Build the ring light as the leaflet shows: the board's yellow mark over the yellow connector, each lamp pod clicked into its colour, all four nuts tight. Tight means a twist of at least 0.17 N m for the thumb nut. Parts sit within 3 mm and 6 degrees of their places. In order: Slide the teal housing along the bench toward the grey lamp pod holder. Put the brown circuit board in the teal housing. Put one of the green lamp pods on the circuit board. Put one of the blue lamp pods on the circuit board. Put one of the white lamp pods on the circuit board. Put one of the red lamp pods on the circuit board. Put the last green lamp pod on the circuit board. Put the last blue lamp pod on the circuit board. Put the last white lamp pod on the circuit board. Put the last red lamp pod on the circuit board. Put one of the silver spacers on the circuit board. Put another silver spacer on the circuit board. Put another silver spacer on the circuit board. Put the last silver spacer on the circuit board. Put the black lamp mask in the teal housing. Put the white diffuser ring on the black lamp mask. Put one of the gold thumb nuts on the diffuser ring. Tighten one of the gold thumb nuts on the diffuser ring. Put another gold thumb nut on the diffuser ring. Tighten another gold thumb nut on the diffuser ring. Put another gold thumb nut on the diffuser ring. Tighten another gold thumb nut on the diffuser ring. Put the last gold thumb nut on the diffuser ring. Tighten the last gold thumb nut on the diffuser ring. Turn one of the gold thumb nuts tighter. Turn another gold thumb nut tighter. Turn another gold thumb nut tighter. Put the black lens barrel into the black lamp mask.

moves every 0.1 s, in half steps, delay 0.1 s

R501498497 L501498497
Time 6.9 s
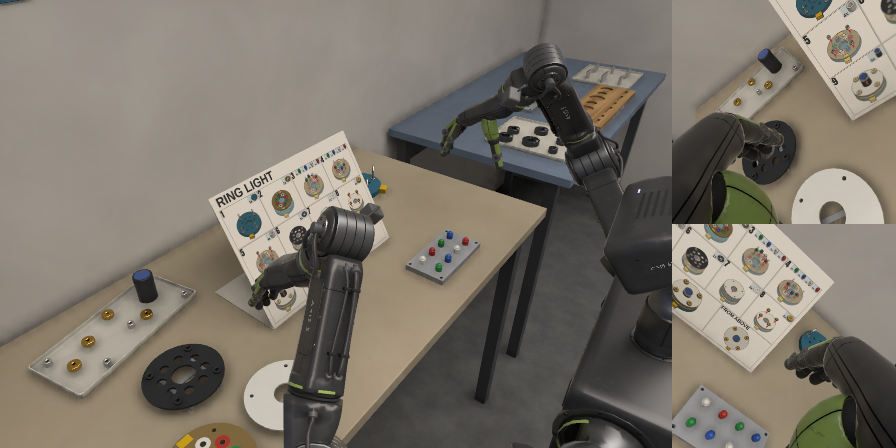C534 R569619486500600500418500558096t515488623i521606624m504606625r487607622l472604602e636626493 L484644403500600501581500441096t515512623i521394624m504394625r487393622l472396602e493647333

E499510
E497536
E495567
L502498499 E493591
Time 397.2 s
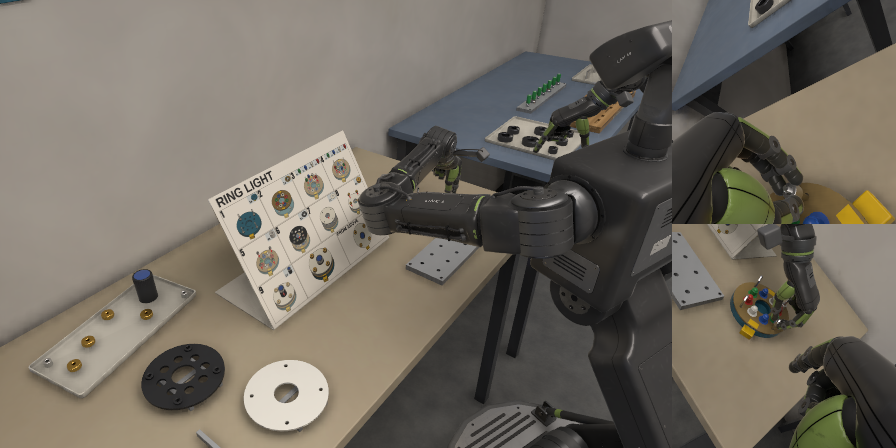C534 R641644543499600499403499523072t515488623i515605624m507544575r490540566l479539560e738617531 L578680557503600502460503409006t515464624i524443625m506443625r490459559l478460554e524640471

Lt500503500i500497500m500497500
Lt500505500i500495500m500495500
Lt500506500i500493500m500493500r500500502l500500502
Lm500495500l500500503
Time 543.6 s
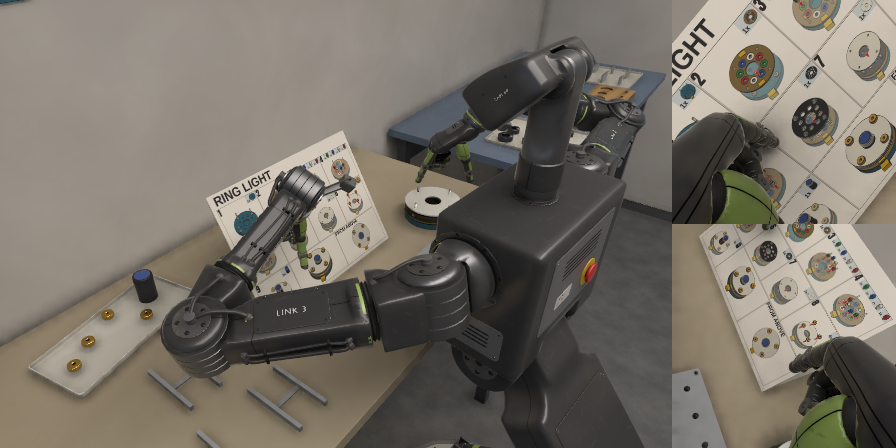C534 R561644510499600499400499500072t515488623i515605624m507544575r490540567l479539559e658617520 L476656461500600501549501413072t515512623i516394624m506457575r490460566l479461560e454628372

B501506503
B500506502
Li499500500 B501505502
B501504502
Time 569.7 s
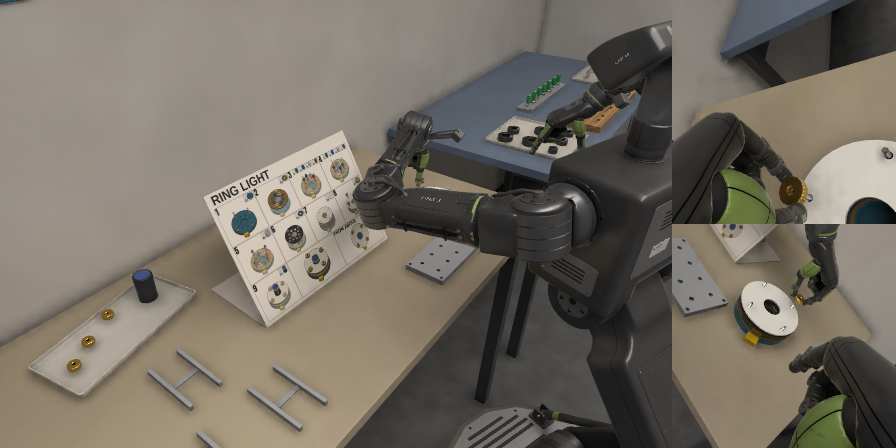C534 R637644541499600499402499522072t515488623i515605624m507544575r490540567l479539559e735616530 L557672561501600500484500401010t515471624i515436626m507456565r490457558l478459553e521634468

Lr500501502
Li501506498m500500502l501501502
hold
hold
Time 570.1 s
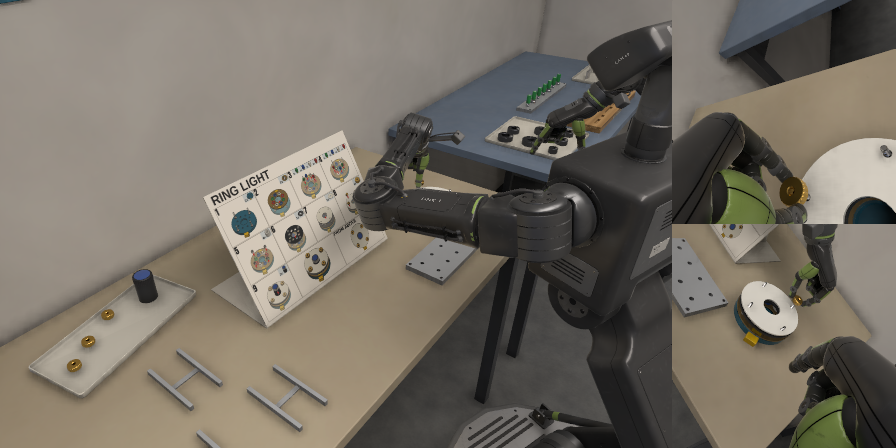C534 R637644541499600499402499522072t515488623i515605624m507544575r490540567l479539559e735616530 L557673561501600500484500401010t515471625i515436626m507456567r490459560l479460554e521635468

hold
hold
L500496496
hold
hold
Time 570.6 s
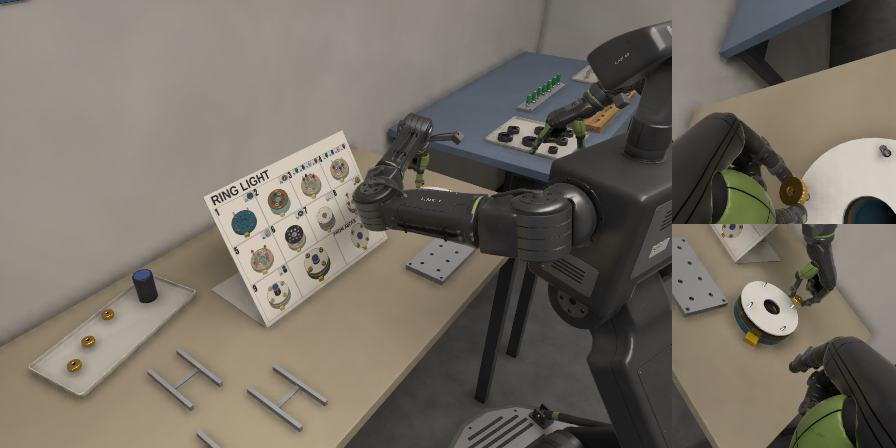C534 R637644541499600499402499522072t515488623i515605624m507544575r490540567l479539559e735616530 L557673561501600500484500401010t515471625i515436626m507456568r490459560l479460555e521635468

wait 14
L498500499
L497502501503500499500
L497504501
L497504501503500499500
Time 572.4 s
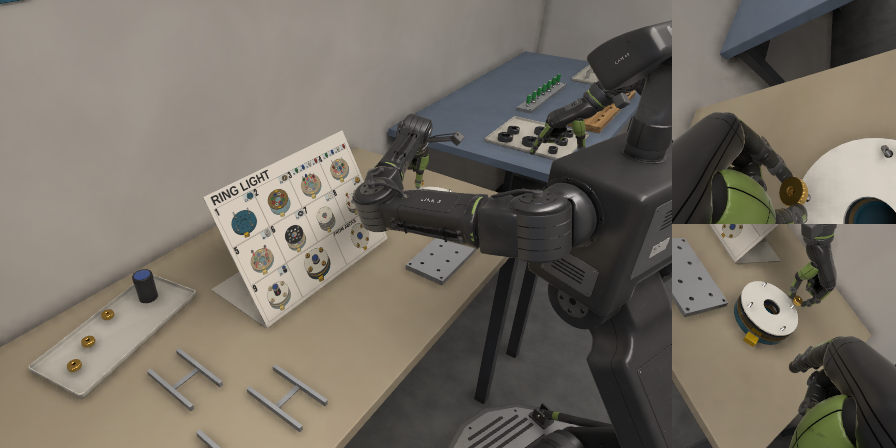C534 R637644541499600499402499522072t515488623i515605624m507544575r490540567l479539559e735616530 L557674561501600501484501401010t515471625i515436626m507456568r490459560l479460555e521635468

L497502501
L497502501501500498500
hold
L499500497
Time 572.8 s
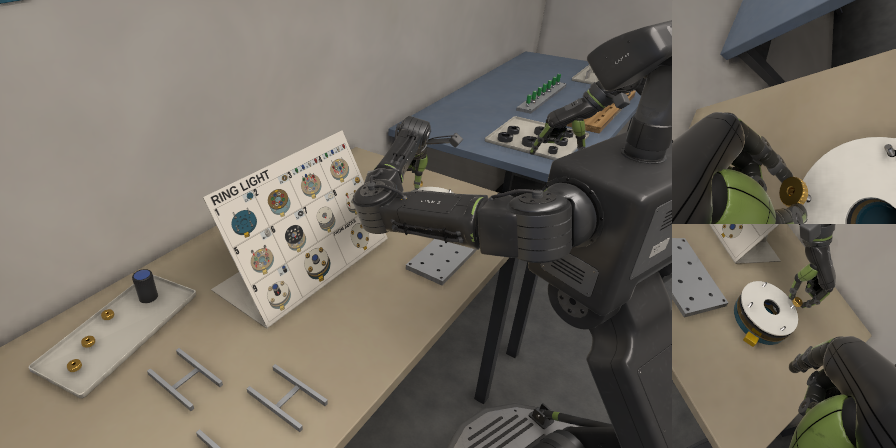C534 R637644541499600499402499522072t515488623i515605624m507544575r490540567l479539559e735616530 L556675562502600502484502401010t515471625i515436626m507456568r490459560l479460555e521636468

L499502497
hold
L499502497
L499502497
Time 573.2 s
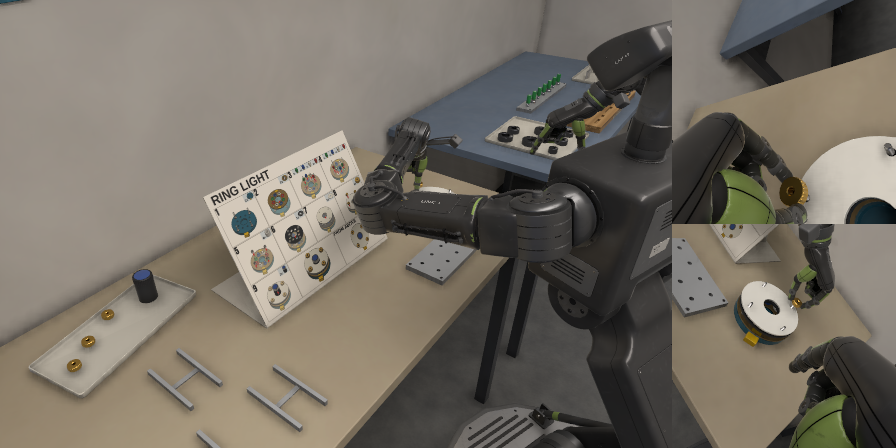C534 R637644541499600499402499522072t515488623i515605624m507544575r490540567l479539559e735616530 L556676562502600502484502401010t515471625i515436626m507456568r490459560l479460555e521637468

hold
L499502497
hold
L499500497t501493498
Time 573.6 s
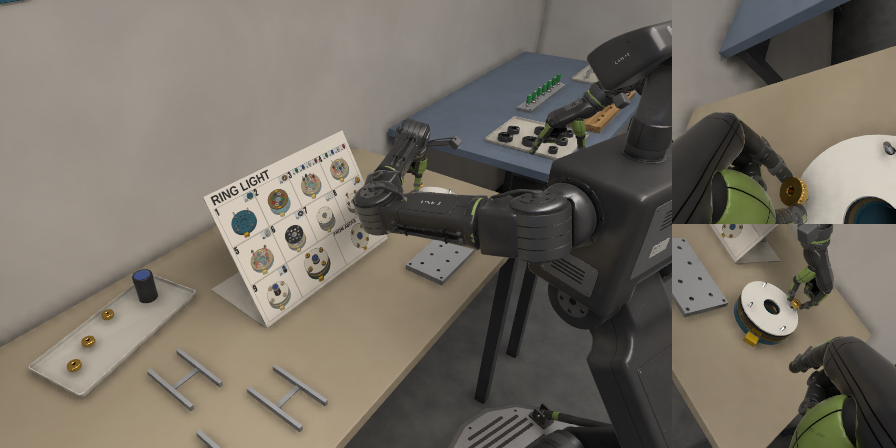C534 R637644541499600499402499522072t515488623i515605624m507544575r490540567l479539559e735616530 L556676562502600502484502401010t515471625i515437626m507456568r490459560l479460555e521637468

L499500497
L499500497
L499500497
L499502497
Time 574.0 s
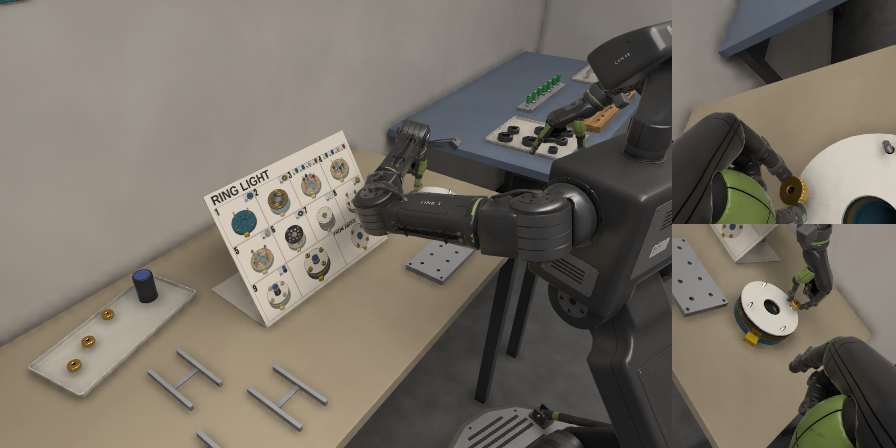C534 R637644541499600499402499522072t515488623i515605624m507544575r490540567l479539559e735616530 L556677562502600502484502401010t515471624i515436626m507456568r490459560l479460555e521638468

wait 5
L500494500
hold
L499498497
L499498497
